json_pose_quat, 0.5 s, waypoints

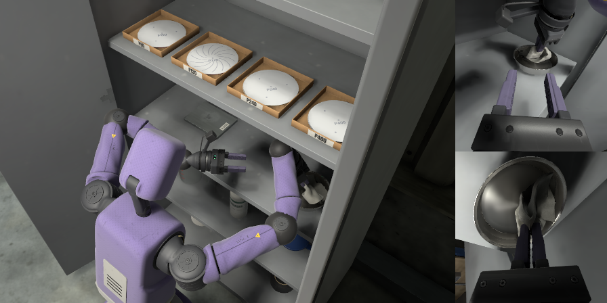R 531 -214 82, 34 -32 -89, 78 -43 45, 3. L 443 -46 124, 59 -81 -5, -81 -59 1, 37. Camera -225 -531 1110, 51 42 -75, 63 -78 0
{"right": {"position": [0.531, -0.214, 0.082], "rotation": [0.230, 0.843, 0.482, 0.067], "gripper": 0.003}, "left": {"position": [0.443, -0.046, 0.124], "rotation": [0.314, 0.646, -0.326, 0.615], "gripper": 0.037}}

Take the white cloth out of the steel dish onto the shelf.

{"right": {"position": [0.548, -0.228, 0.155], "rotation": [0.471, 0.773, 0.383, 0.184], "gripper": 0.001}, "left": {"position": [0.443, -0.045, 0.124]}}
